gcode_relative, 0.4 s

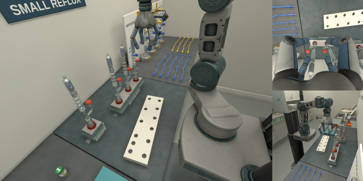R 460 -224 350, 1 0 -100, 70 71 0, 79, tips 0 -49 157, 50 0 157, 0 49 157, -49 0 157. Base. Camera 193 390 604, 38 -65 -66, -89 -45 -7

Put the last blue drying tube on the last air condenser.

G91 G1 X-40.5 Y23.0 Z-2.2 A0.0 B0.0 C0.0 S79.6
